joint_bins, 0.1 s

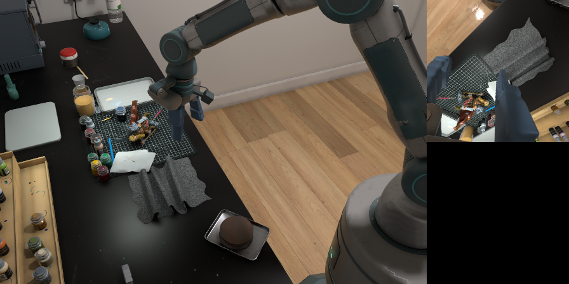R joints 3 30 94 7 52 3, 618 -5 116, 6 9 -99, 18 98 10, 81. Torso joints 38. Camera 244 672 760, 28 -70 -66, -93 -38 0

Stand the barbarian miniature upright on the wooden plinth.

130 133 119 127 134 114 223 128
